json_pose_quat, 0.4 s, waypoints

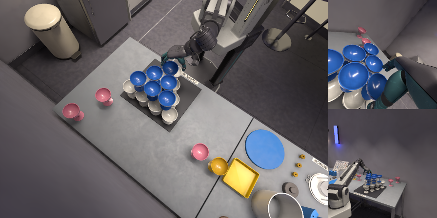R 525 234 253, 5 2 -100, 67 -74 1, 93, tips 15 -9 122, 23 103 119, 6 104 123, -8 31 77, -18 31 68. Base. Camera 860 621 981, -22 -27 -94, -85 52 5
{"arm": {"position": [0.525, 0.234, 0.253], "rotation": [0.003, -0.933, -0.359, -0.026], "gripper": 0.093, "thumb": [0.015, -0.009, 0.122], "index": [0.023, 0.103, 0.119], "middle": [0.006, 0.104, 0.123], "ring": [-0.008, 0.031, 0.077], "little": [-0.018, 0.031, 0.068]}, "base": [0.000, 0.000, 0.000]}

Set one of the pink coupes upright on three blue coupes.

{"arm": {"position": [0.543, 0.326, 0.273], "rotation": [0.003, -0.888, -0.460, -0.021], "thumb": [0.015, -0.010, 0.122], "middle": [0.006, 0.105, 0.123], "ring": [-0.009, 0.031, 0.077], "little": [-0.018, 0.032, 0.070]}}
